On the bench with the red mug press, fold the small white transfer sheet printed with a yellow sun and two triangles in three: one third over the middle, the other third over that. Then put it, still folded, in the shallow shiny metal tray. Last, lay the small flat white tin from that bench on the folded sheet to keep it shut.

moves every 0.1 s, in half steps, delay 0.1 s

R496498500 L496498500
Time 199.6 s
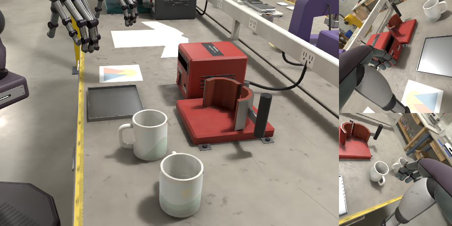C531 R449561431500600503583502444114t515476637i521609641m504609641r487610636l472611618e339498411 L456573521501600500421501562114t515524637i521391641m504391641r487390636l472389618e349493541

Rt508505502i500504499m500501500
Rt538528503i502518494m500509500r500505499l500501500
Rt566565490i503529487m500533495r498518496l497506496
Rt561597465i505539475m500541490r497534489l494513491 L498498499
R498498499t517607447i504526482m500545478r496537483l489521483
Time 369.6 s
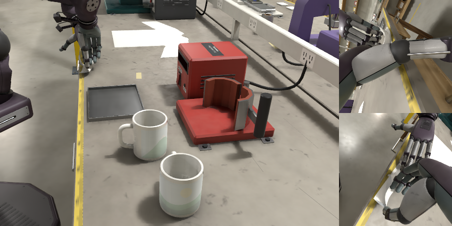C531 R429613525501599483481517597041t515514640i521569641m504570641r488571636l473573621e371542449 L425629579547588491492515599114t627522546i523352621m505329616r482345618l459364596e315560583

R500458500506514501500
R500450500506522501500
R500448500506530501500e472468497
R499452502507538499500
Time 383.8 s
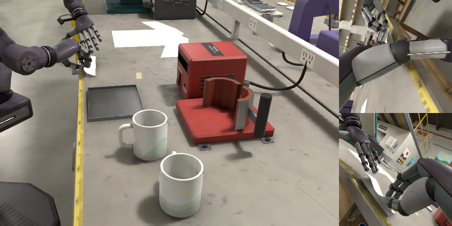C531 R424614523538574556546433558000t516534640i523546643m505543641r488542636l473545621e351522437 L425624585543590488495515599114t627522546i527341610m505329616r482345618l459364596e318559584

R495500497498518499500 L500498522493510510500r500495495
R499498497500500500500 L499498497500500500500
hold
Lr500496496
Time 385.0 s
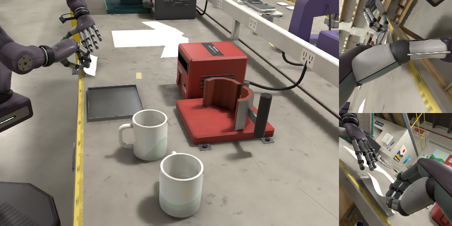C531 R424614523540574554547433557000t516534640i523546643m505543641r488542636l473545621e351522438 L425624586541590487496516599114t627522546i525353623m505329616r483345617l459364596e320559585

Li500502501r501505504
hold
hold
Lr500501501
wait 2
Lt506473512i502488490r498490491
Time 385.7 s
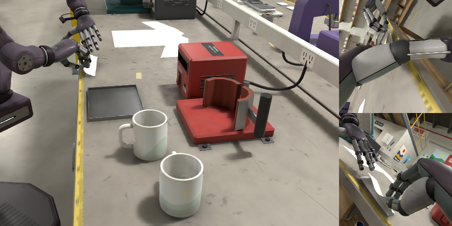C531 R424614523540574554547433557000t516534640i523546643m505543641r488542636l473545621e351522438 L425624586541590487496516599114t627522546i525355624m505329616r484350622l459364596e320559585

Lt499427528i502486487
Lt470390534i501490490r499491491
Lt437393525i501496495
Lt441434512
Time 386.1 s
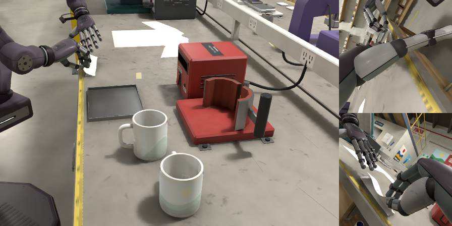C531 R424614523540574554547433557000t516534640i523546643m505543641r488542636l473545621e351522438 L425624585541590487496516599101t627452573i527342612m505329616r482340613l459364596e320559585

Lt459469501
Lt482490499
Lt491495498
hold
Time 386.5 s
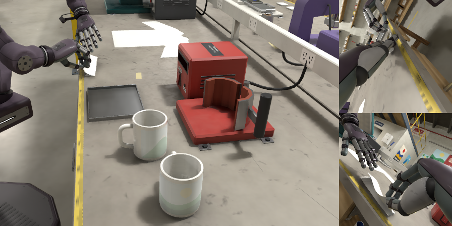C531 R424614523540574554547433557000t516534640i523546643m505543641r488542636l473545621e351522438 L425624585541590487496516599033t564383583i527341610m505329616r482339611l459364596e320559585

hold
L496500500499498502500
L492502503497496505500
L486504506494494511500
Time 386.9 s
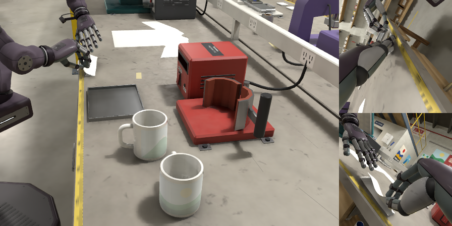C531 R424614523540574554547433557000t516534640i523546643m505543641r488542636l473545621e351522438 L424624586541590487495517598031t561382582i527341610m505329616r482339611l459364596e320559585

L479506505491492513500
L475508505489488517500
L469510504486486518500
L465512502485484519500
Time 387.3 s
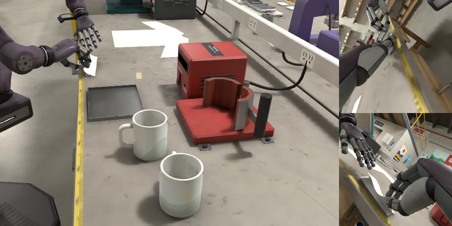C531 R424614523540574554547433557000t516534640i523546643m505543641r488542636l473545621e351522438 L421626587535592484489521597031t561382582i527341610m505329616r482339611l459364596e320558584

L462514498484482518500
L463516497484482517500
L465516493485482515500
L465518489486482513500
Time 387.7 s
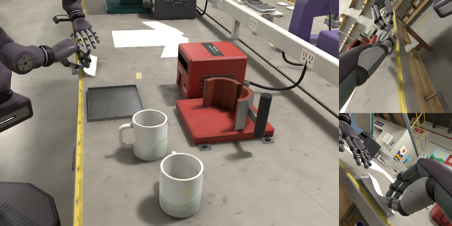C531 R424614523540574554547433557000t516534640i523546643m505543641r488542636l473545621e351522438 L416628586528594480479527594031t561382582i527341610m505329616r482339611l459364596e318558583

L464518486487484511500
L465516484488484510500
L465516484489482508500
L466514482491482509500
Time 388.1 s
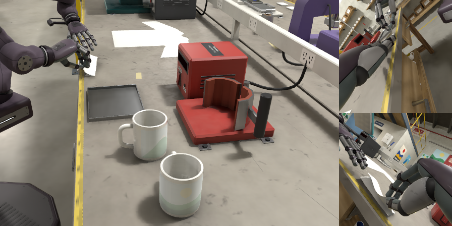C531 R424614523540574554547433557000t516534640i523546643m505543641r488542636l473545621e351522438 L410631585525594475469532590031t561382582i527341610m505329616r482339611l459364596e315557581

L468514479491482509500
L470514475489482508500
L474514473488480510500
L478512468488480510500
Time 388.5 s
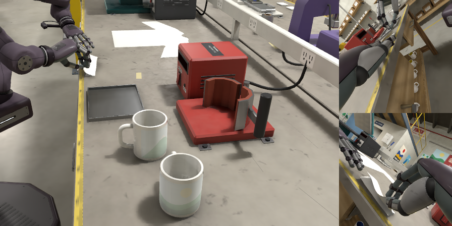C531 R424614523540574554547433557000t516534640i523546643m505543641r488542636l473545621e351522438 L405633582523593473459535584031t561382582i527341610m505329616r482339611l459364596e311556578

L485512465488480510500
L491508461489482508500
L497506458490486506500
L502504458
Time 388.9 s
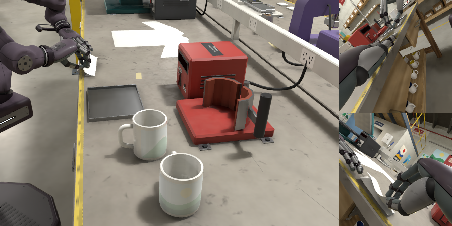C531 R424614523540574554547433557000t516534640i523546643m505543641r488542636l473545621e351522438 L403635576521593469449537577031t561382582i527341610m505329616r482339611l459364596e308554575

L506504458
L511506465
L513506471
L514504478
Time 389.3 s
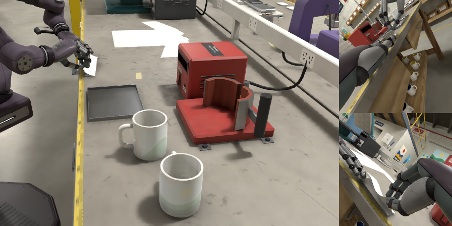C531 R424614523540574554547433557000t516534640i523546643m505543641r488542636l473545621e351522438 L404636571521592468446538575031t561382582i527341610m505329616r482339611l459364596e307553573

L511502483
hold
hold
hold
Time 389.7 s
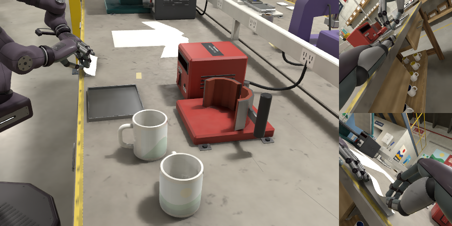C531 R424614523540574554547433557000t516534640i523546643m505543641r488542636l473545621e351522438 L406637568521592468446538575031t561382582i527341610m505329616r482339611l459364596e308553574

hold
L501504498
L501508498
L501514498
L501516498500498500500
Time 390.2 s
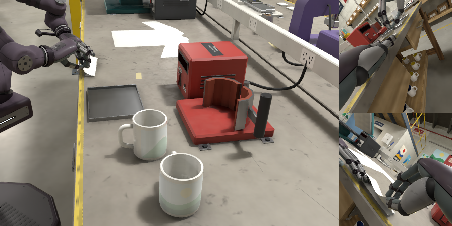C531 R424614523540574554547433557000t516534640i523546643m505543641r488542636l473545621e351522438 L406638568521592468446538575031t561382582i527341610m505329616r482339611l459364596e309554574

hold
hold
Lm499500500r499501501
Lm499501501
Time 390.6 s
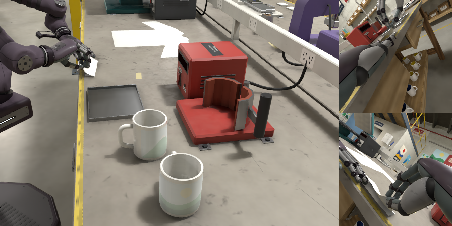C531 R424614523540574554547433557000t516534640i523546643m505543641r488542636l473545621e351522438 L406639568522592468446539575032t561382582i527341610m505328615r482338610l459364596e308554575

Lr499502502
Lm499501501r499502502
hold
L500502500m498501502r499502502
hold
Lm498502502r499502503
Lm499502501
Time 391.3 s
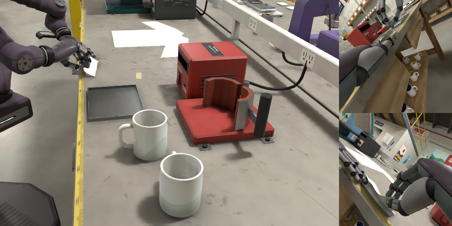C531 R424614523540574554547433557000t516534640i523546643m505543641r488542636l473545621e351522438 L406639568522592468446539575032t561382582i527341610m504328615r482338610l459364596e308555575

L499502497m499502502
L499504497m499503502r498502503
Lm500503503
Lm500503503r499503503
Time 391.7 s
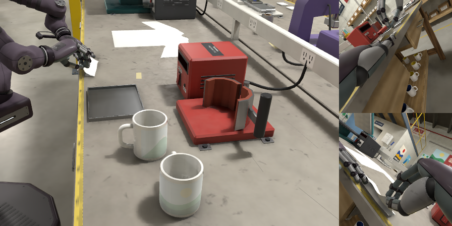C531 R424614523540574554547433557000t516534640i523546643m505543641r488542636l473545621e351522438 L406640568522592468446539575032t561382582i527341610m503329615r481337610l459364596e308555575

Lm500503504
hold
Lm501503504
Lr499504504
Lm501504504
R501496498499500502500
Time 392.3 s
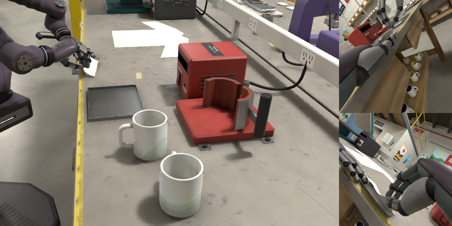C531 R424614523540574554547433557000t516534640i523546643m505543641r488542636l473545621e351522438 L406640568523592467446540574032t561382582i527341610m504329615r481338610l459364596e308555575

R503494499499502506500 Lm501504505r500504504
R507490499496504512500 L501504498
R509486500495504518500
R512480499494506524500
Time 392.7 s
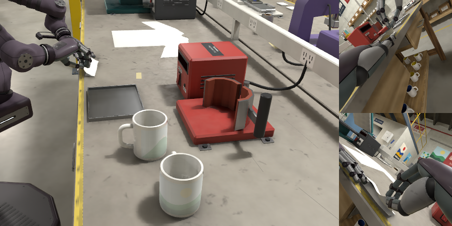C531 R425614523537577552551436557000t516534640i523546643m505543641r488542636l473545621e349521438 L406640568523592467446540574032t561382582i527341610m504329616r482339610l459364596e308556575

R514476498494508529500 L499502497
R519474499495510531500
R519474499497512532500 L498502499m500505505r499504505
R521478500497512532500 L498504499
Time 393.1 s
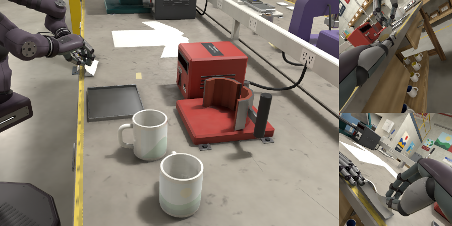C531 R427610523527583549563447556000t516534640i523546643m505544641r488542636l473545621e347520436 L406640568523592467447540574032t561382582i527341610m505329616r482339610l459364596e308556575

R523482499498512533500
R526486498501510532500
R529488497501512532500 L501502498
R531490496504512531500 Lm499505506
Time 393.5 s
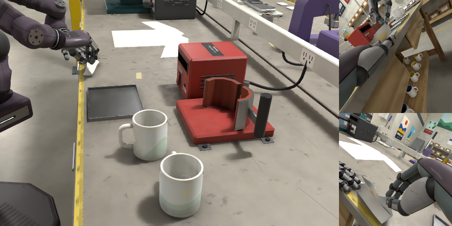C531 R431608523515587547575459552000t516534640i523546643m505544642r488542636l473545621e348520435 L406640568523592467447540574032t561382582i527341610m505329615r482338610l459364596e308556575

R530492500506512532500
R530496498508514531500 L501504498m499505506
R530500498511514531500
R530504498512516529500
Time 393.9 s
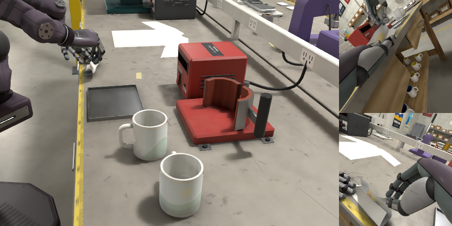C531 R435607523504587550584470545000t516534640i523546643m505544641r488542636l473545621e352522433 L406640568523591467447540574032t561382582i527341610m505329616r482339611l459364596e308556576

R530504500512516529500 Lm499506506
R530508500511514526500 L498502499
R525508500511512522500
R521508500510510516500 L498504499
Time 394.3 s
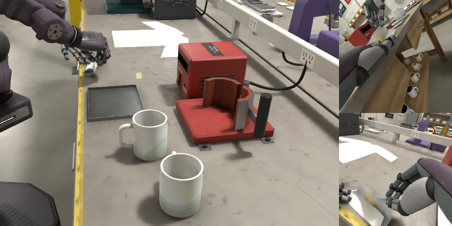C531 R440607524495583555591480537000t516534640i523546643m505543641r488542636l473545621e357526432 L406640568523591467447541574032t561382582i527341610m504329616r481339611l459364596e308556576

R513508500507508513500
hold
L499502497
hold
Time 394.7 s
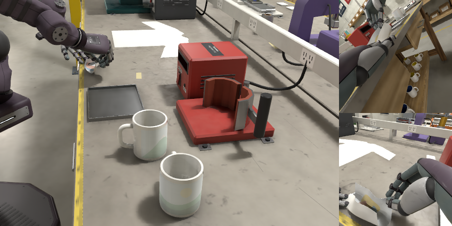C531 R441608524493582557593484534000t516534640i523546643m505544641r488542636l473545621e358527432 L406640568523591467447541574032t561382582i527341610m504329616r481339611l459364596e308556576

Lr500504505
L499504497
Lr501504504
hold
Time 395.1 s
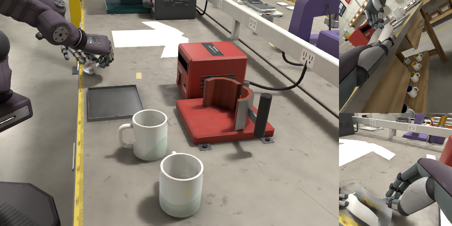C531 R441608524493581558593484534000t516534640i523546643m505544641r488542636l473545621e359527432 L406640568523591467446541574031t561382582i527341610m504329616r481339611l459364596e308556575

hold
Lm499505506
hold
R501500498 L501502498
